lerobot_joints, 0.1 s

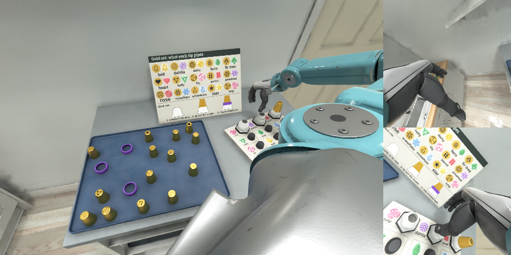R joints 78 119 -103 99 77 -26 26, 244 -686 947, -1 0 -100, 82 -57 0, 50, tips 15 14 125, 21 79 126, 4 79 125. L joints 124 26 -54 64 67 -115 31, 520 226 1426, 0 0 -100, -100 0 0, 96, tips 15 12 123, 21 -106 124, 4 -106 125. Torso joints 346. Base. Head -52 46. Camera 104 -63 1403, 43 -55 -72, -79 -62 0
{"right_j1.pos": 78.3, "right_j2.pos": 118.9, "right_j3.pos": -103.2, "right_j4.pos": 98.6, "right_j5.pos": 76.9, "right_j6.pos": -25.9, "right_j7.pos": 25.8, "right_grip.pos": 52, "right_thumb_x.pos": 15.5, "right_thumb_y.pos": 14.3, "right_thumb_z.pos": 124.7, "right_index_x.pos": 21.3, "right_index_y.pos": 79.2, "right_index_z.pos": 125.6, "right_middle_x.pos": 3.9, "right_middle_y.pos": 79.3, "right_middle_z.pos": 125.2, "left_j1.pos": 124.1, "left_j2.pos": 25.7, "left_j3.pos": -53.9, "left_j4.pos": 64.2, "left_j5.pos": 67.4, "left_j6.pos": -115.1, "left_j7.pos": 31.0, "left_grip.pos": 100, "left_thumb_x.pos": 15.2, "left_thumb_y.pos": 12.0, "left_thumb_z.pos": 123.1, "left_index_x.pos": 21.2, "left_index_y.pos": -105.7, "left_index_z.pos": 124.2, "left_middle_x.pos": 4.1, "left_middle_y.pos": -106.2, "left_middle_z.pos": 125.3, "t1.pos": 346.3, "forward.pos": 0.0, "left.pos": 0.0, "turn_left.pos": 0.0, "pan.pos": -52.0, "tilt.pos": 46.0}

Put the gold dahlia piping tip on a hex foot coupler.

{"right_j1.pos": 79.1, "right_j2.pos": 118.4, "right_j3.pos": -103.3, "right_j4.pos": 107.4, "right_j5.pos": 63.4, "right_j6.pos": -28.6, "right_j7.pos": 40.0, "right_grip.pos": 52, "right_thumb_x.pos": 15.6, "right_thumb_y.pos": 14.6, "right_thumb_z.pos": 124.7, "right_index_x.pos": 21.3, "right_index_y.pos": 79.2, "right_index_z.pos": 125.6, "right_middle_x.pos": 4.0, "right_middle_y.pos": 79.4, "right_middle_z.pos": 125.2, "left_j1.pos": 124.1, "left_j2.pos": 25.7, "left_j3.pos": -53.9, "left_j4.pos": 64.2, "left_j5.pos": 67.4, "left_j6.pos": -115.1, "left_j7.pos": 31.0, "left_grip.pos": 100, "left_thumb_x.pos": 15.2, "left_thumb_y.pos": 12.0, "left_thumb_z.pos": 123.1, "left_index_x.pos": 21.2, "left_index_y.pos": -105.7, "left_index_z.pos": 124.2, "left_middle_x.pos": 4.1, "left_middle_y.pos": -106.2, "left_middle_z.pos": 125.3, "t1.pos": 346.2, "forward.pos": 0.0, "left.pos": 0.0, "turn_left.pos": 0.0, "pan.pos": -52.0, "tilt.pos": 46.0}
